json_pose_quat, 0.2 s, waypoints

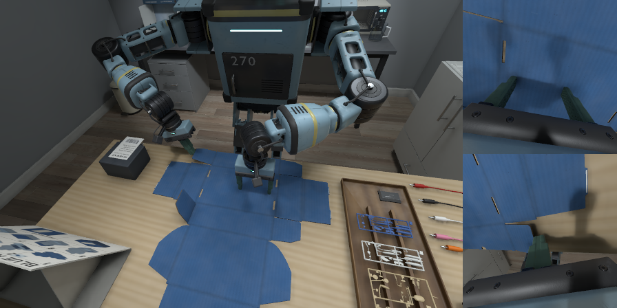R 387 -202 29, 0 35 -94, -1 -94 -35, 0. L 504 58 15, 0 0 -100, -1 -100 0, 84. Base. Camera 942 124 602, -69 -21 -70, -23 97 -7
{"right": {"position": [0.387, -0.202, 0.029], "rotation": [0.176, -0.984, 0.003, 0.001], "gripper": 0.000}, "left": {"position": [0.504, 0.058, 0.015], "rotation": [0.000, 1.000, -0.005, 0.001], "gripper": 0.084}, "base": [0.000, 0.000, 0.000]}

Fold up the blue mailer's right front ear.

{"right": {"position": [0.388, -0.194, 0.037], "rotation": [0.273, -0.962, 0.003, 0.000]}, "left": {"position": [0.504, 0.058, 0.003], "rotation": [0.000, 1.000, -0.003, 0.000]}}
